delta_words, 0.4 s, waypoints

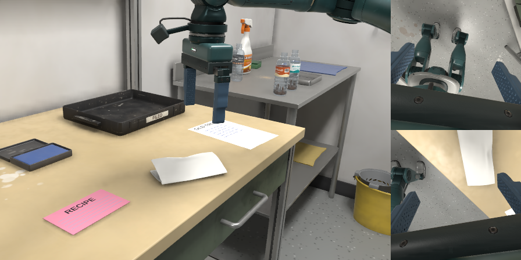R 22 193 676, 0 100 0, -44 0 90, 110. L 106 -29 233, 0 100 0, -19 0 98, 110. Camera 356, 1 33 94, 100 -4 0

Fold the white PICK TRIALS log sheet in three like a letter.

done
